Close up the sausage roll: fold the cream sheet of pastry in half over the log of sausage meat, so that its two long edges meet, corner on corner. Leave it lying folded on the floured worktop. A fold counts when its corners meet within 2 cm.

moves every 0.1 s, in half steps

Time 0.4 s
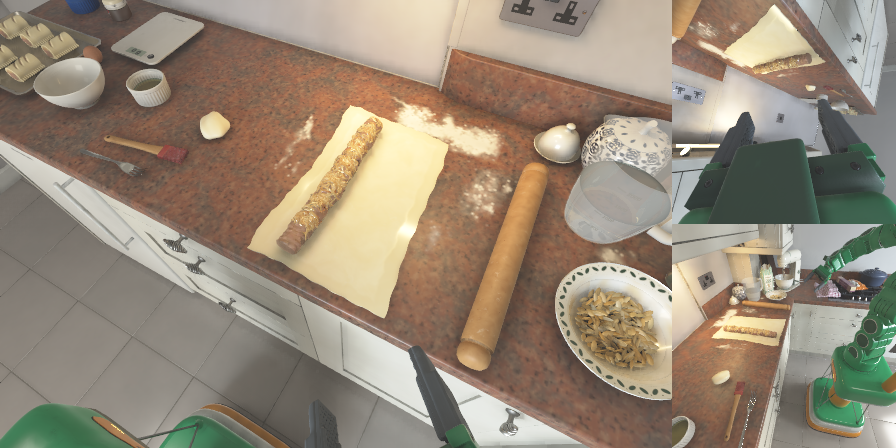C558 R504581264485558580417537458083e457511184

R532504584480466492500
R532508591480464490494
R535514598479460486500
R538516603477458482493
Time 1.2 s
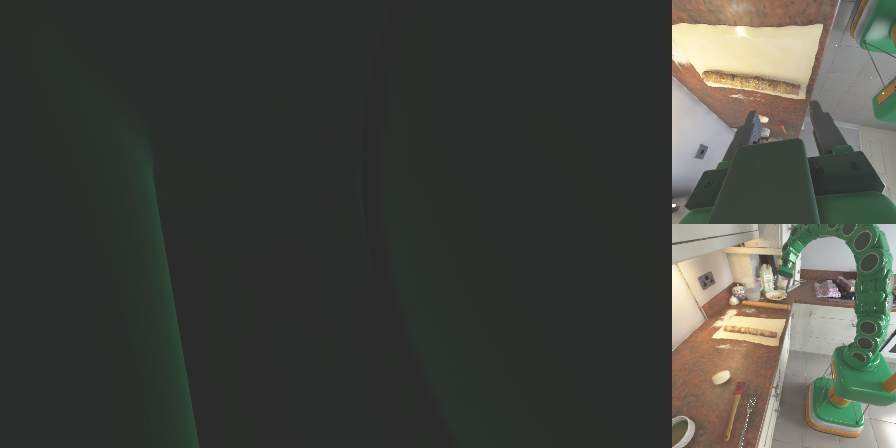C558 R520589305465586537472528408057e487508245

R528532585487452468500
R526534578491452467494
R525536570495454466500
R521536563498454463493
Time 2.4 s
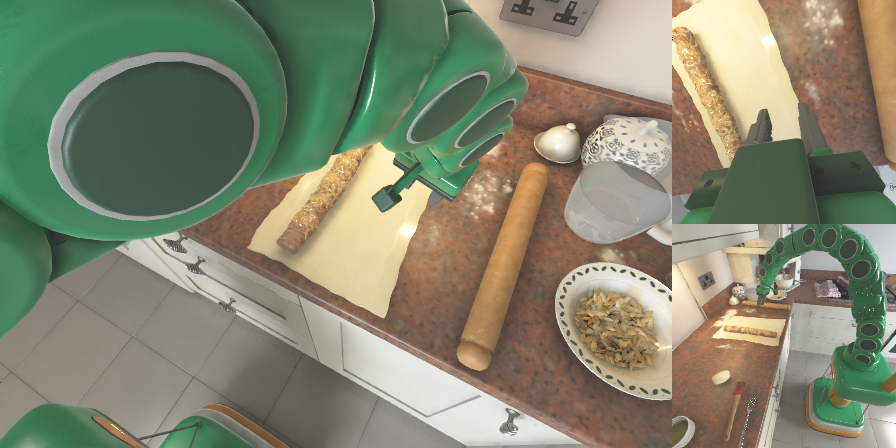C558 R531615337507595532578514439036e480519278

R506548511524460477500
R504536507520470483500
R501522502511484490500
hold
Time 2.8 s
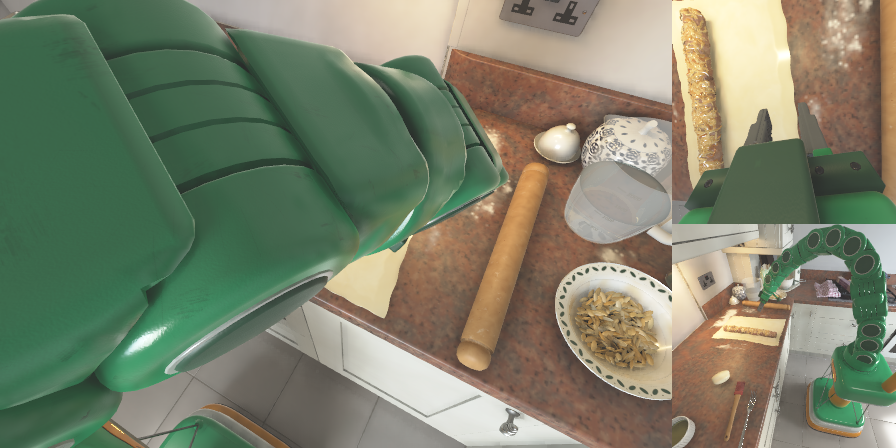C558 R531623339510588547591510461036e486525268

hold
R502498499500500500500
hold
hold
hold
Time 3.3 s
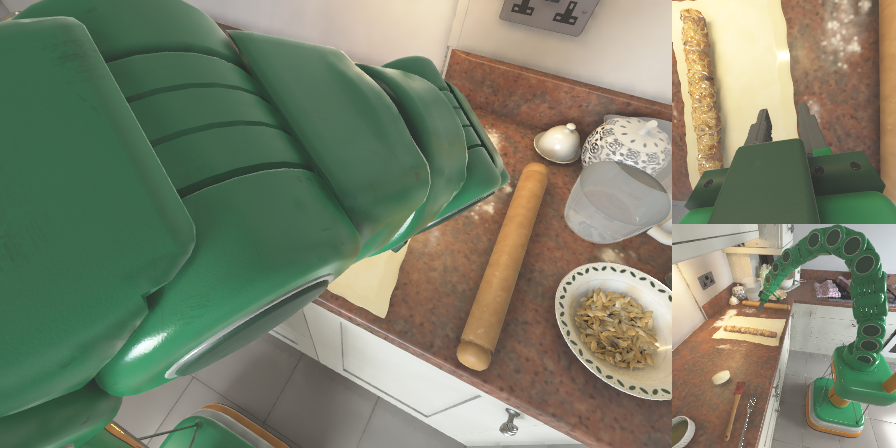C558 R531623339510588547591510461036e487525268

R508520512
R516544522
R514554523
R509552516
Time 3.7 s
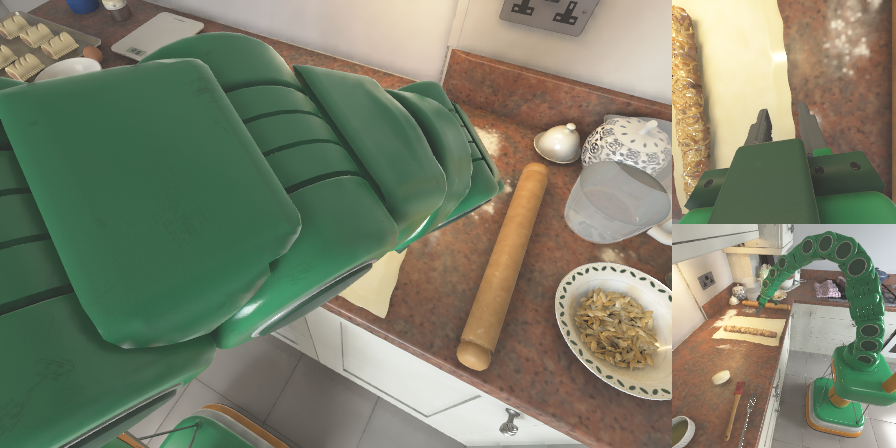C558 R534631343510588547591511461036e491531272

R505546509
R504542505
R503536501
R500528500
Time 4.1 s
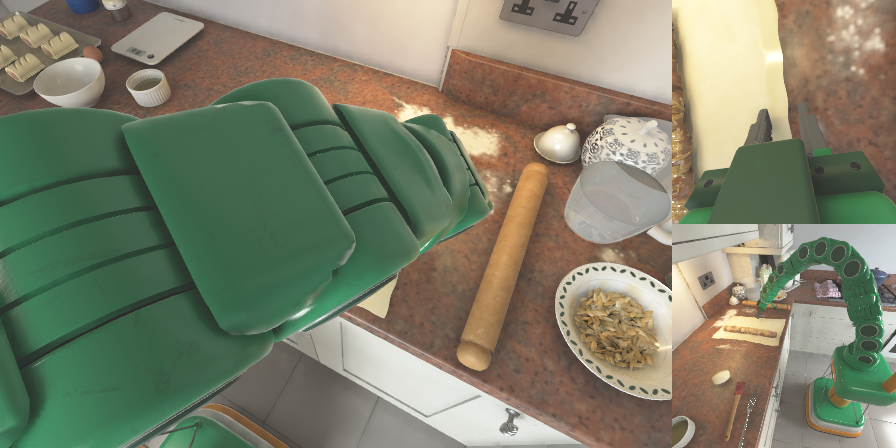C558 R535641344510588547591510461036e494537275

R499516498
hold
hold
R498504501500500500493
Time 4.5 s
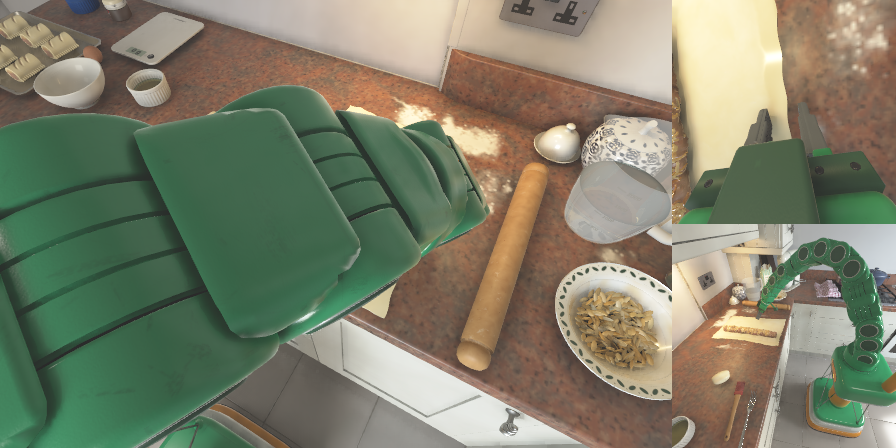C558 R535642344510588547592510461036e494538275

R494504502500500500486
R492504503
R491502503499500503492
R491502505
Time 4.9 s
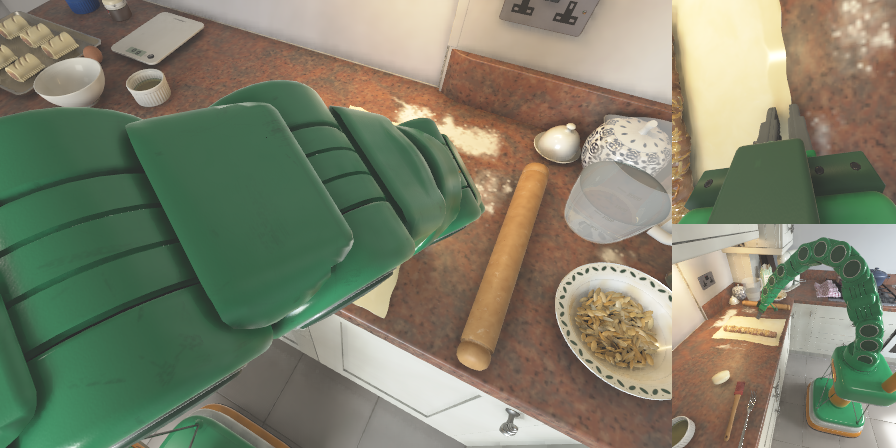C558 R533642345510588547591510461015e494538275

R493504504500500500493
R492502503
R492504503500500500495
R491504503
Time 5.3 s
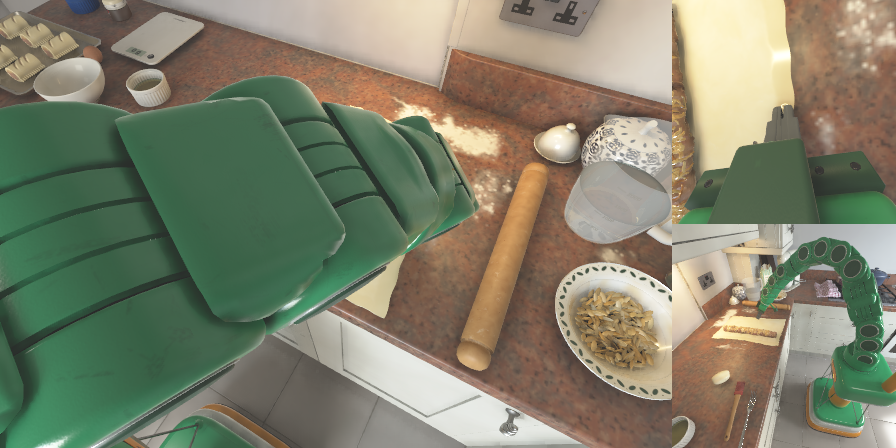C558 R532642345510588547591510461002e493537276

R491504503
hold
hold
hold
R492482503499500498500
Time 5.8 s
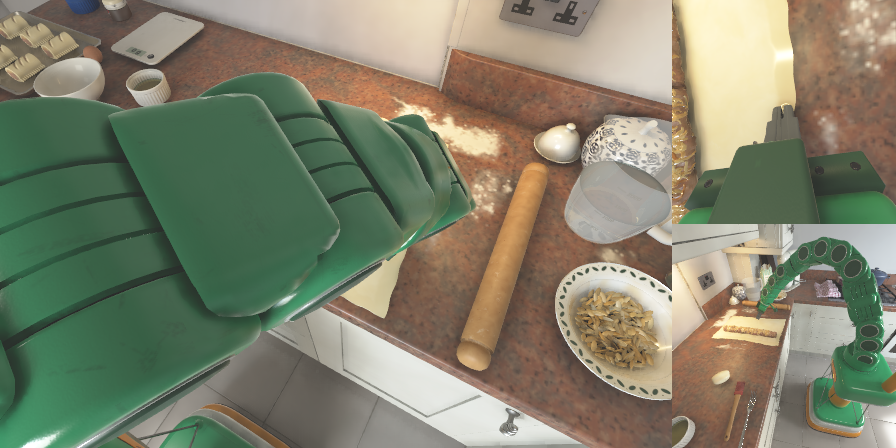C558 R531641345511588547592510461002e492537276

R485458507497500497500
R477438512496500495500
R469426514497500492500
R456418521497500491500
